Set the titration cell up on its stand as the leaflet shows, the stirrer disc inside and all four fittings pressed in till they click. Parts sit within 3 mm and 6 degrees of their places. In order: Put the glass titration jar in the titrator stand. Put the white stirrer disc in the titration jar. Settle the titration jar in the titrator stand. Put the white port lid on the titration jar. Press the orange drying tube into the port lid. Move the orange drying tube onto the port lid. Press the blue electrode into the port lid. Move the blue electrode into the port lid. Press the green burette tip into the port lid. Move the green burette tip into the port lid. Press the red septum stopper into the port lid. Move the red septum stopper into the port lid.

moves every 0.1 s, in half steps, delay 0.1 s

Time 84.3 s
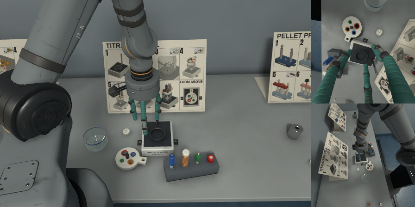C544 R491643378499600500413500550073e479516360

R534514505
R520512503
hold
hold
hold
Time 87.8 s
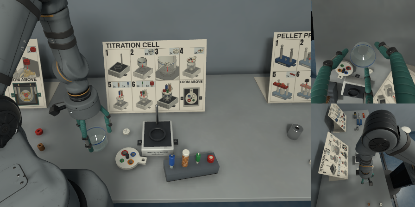C544 R440659375500600499414500550097e439527367

R500514500
R500506500
hold
hold
R500500500500500500466
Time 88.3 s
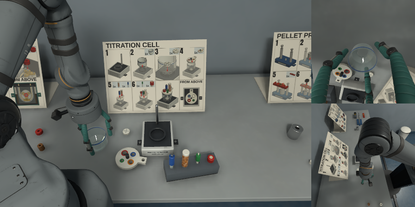C544 R440663375500600500414500550097e439530370

hold
hold
hold
hold
hold
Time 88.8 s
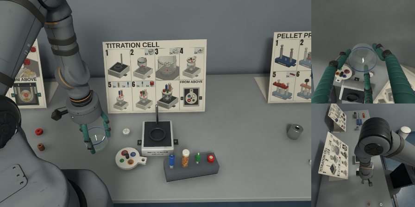C544 R440663375500600500414500550081e439530370

hold
hold
hold
hold
hold
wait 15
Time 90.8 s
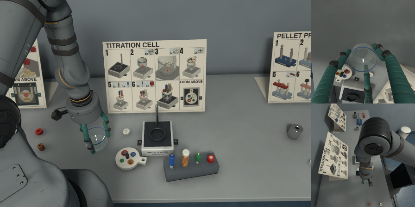C544 R440663375500600500414500550080e439530370

hold
hold
hold
hold
hold
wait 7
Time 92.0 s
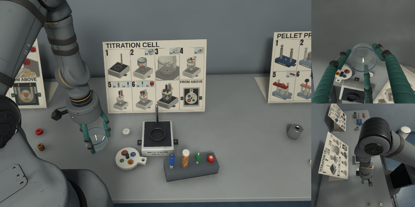C544 R440663375500600500414500550080e439530370

hold
hold
hold
hold
hold
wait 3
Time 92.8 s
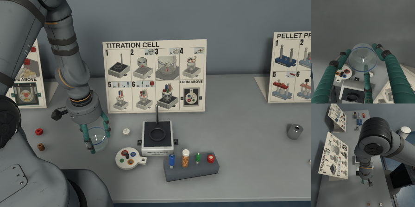C544 R440663375500600500414500550080e439530370

hold
hold
hold
hold
hold
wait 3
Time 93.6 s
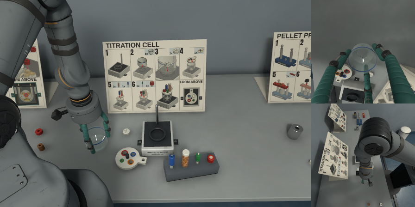C544 R440663375500600500414500550080e439530370

hold
hold
hold
hold
hold
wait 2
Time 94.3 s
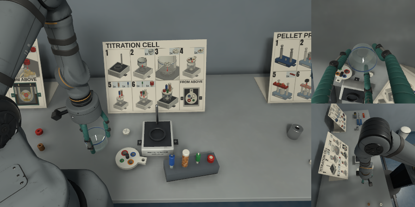C544 R440663375500600500414500550080e439530370

hold
hold
hold
hold
hold
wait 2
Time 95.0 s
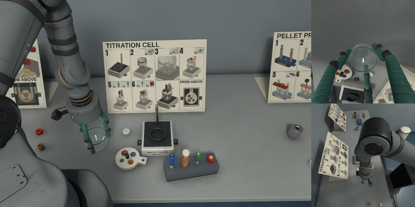C544 R440663375500600500414500550080e439530370

hold
hold
hold
hold
hold
hold
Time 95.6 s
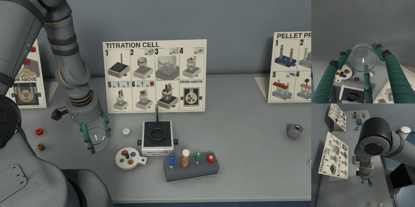C544 R440663375500600500414500550080e439530370

hold
hold
hold
hold
hold
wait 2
